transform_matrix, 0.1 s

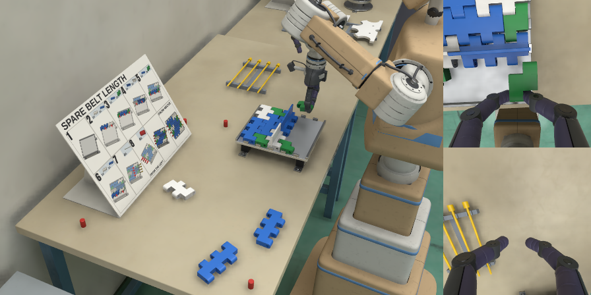R 442 -315 999, -1 1 -100, -98 18 1, 24, tips 0 -21 146, 0 20 146. L 306 -5 975, 0 1 -100, 5 -100 -1, 10, tips 0 13 145, 0 -14 146. Base. Camera -62 1286 1830, 37 -70 -61, -88 -47 0
right matrix: -0.178 -0.984 -0.006 0.442 -0.984 0.178 0.009 -0.315 -0.008 0.008 -1.000 0.999; gripper: 0.024; thumb: 0.000 -0.021 0.146; index: 0.000 0.020 0.146
left matrix: 0.999 0.046 -0.004 0.306 0.046 -0.999 0.007 -0.005 -0.004 -0.008 -1.000 0.975; gripper: 0.010; thumb: 0.000 0.013 0.145; index: 0.000 -0.014 0.146
base: 0.000 0.000 0.000

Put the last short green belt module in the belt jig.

right matrix: -0.177 -0.984 -0.004 0.440 -0.984 0.177 0.002 -0.308 -0.002 0.004 -1.000 1.002
left matrix: 0.999 0.046 -0.002 0.304 0.046 -0.999 0.000 0.001 -0.002 0.000 -1.000 0.976; gripper: 0.000; thumb: 0.000 -0.006 0.136; index: 0.000 0.013 0.132
base: 0.000 -0.001 0.000
